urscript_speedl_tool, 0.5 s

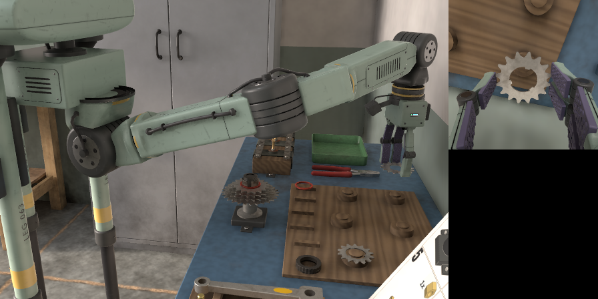R 382 365 934, 0 100 0, -7 0 100, 66. Base. Camera 459, 0 34 94, 100 0 0

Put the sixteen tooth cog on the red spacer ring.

speedl(in_tool([0.127, -0.022, -0.057, 0.00, -0.01, 0.21]), a=5)
rq_move(135)
set_base([0.000, 0.000, 0.000])
